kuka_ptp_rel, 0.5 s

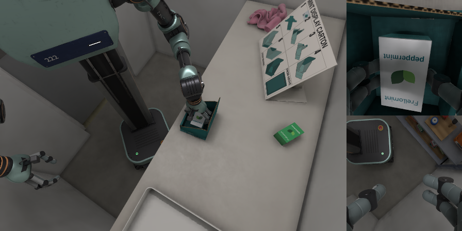R joints -4 37 128 55 -110 30, 359 -270 182, 0 24 -97, 100 0 0, 49, tips 0 -34 145, 12 33 146, -12 32 146. L joints -24 25 121 14 -89 55, 323 342 42, 13 12 -98, -72 -67 -17, 52, tips 0 35 145, 12 -35 146, -12 -35 146. Torso joints 851. Base. Camera 639 165 796, -45 8 -89, 36 93 -10

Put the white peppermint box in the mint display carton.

R: GRIP(49.8)
L: PTP_REL {A1 0.11, A2 0.02, A3 -0.02, A4 0.05, A5 -0.09, A6 -0.01}
L: GRIP(61.1)
L: SET_thumb({thumb_x 0.0, thumb_y 11.9, thumb_z 1.2})
L: SET_index({index_x 0.0, index_y -9.0, index_z 0.8})
L: SET_middle({middle_x 0.0, middle_y -9.5, middle_z 1.2})
